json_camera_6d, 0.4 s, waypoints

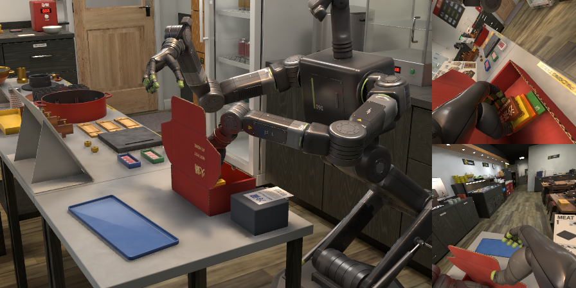R -142 -174 1657, 32 87 -38, -85 9 -51, 66, tips 15 6 125, 21 87 126, 4 87 125, -12 88 121, -27 90 109. L -22 89 1676, -18 96 19, 52 26 -81, 40, tips 15 -17 125, 21 -72 125, 4 -72 125, -12 -67 121, -28 -69 109. Base. Camera 1443, -1 -95 -31
{"right": {"position": [-0.142, -0.174, 1.657], "rotation": [0.411, -0.491, -0.768, -0.853, 0.091, -0.515], "gripper": 0.066, "thumb": [0.015, 0.006, 0.125], "index": [0.021, 0.087, 0.126], "middle": [0.004, 0.087, 0.125], "ring": [-0.012, 0.088, 0.121], "little": [-0.027, 0.090, 0.109]}, "left": {"position": [-0.022, 0.089, 1.676], "rotation": [0.835, 0.049, 0.547, 0.518, 0.263, -0.814], "gripper": 0.040, "thumb": [0.015, -0.017, 0.125], "index": [0.021, -0.072, 0.125], "middle": [0.004, -0.072, 0.125], "ring": [-0.012, -0.067, 0.121], "little": [-0.028, -0.069, 0.109]}, "base": [0.000, 0.000, 0.000]}

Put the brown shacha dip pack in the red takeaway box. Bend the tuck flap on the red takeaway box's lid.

{"right": {"position": [-0.142, -0.174, 1.657], "rotation": [0.411, -0.491, -0.768, -0.852, 0.091, -0.515], "gripper": 0.066, "thumb": [0.015, 0.006, 0.125], "index": [0.021, 0.087, 0.126], "middle": [0.004, 0.087, 0.125], "ring": [-0.012, 0.088, 0.122], "little": [-0.027, 0.090, 0.109]}, "left": {"position": [-0.022, 0.090, 1.677], "rotation": [0.836, 0.047, 0.547, 0.518, 0.263, -0.814], "gripper": 0.045, "thumb": [0.015, -0.015, 0.125], "index": [0.021, -0.075, 0.125], "middle": [0.004, -0.075, 0.125], "ring": [-0.012, -0.069, 0.121], "little": [-0.028, -0.071, 0.109]}, "base": [0.000, 0.000, 0.000]}
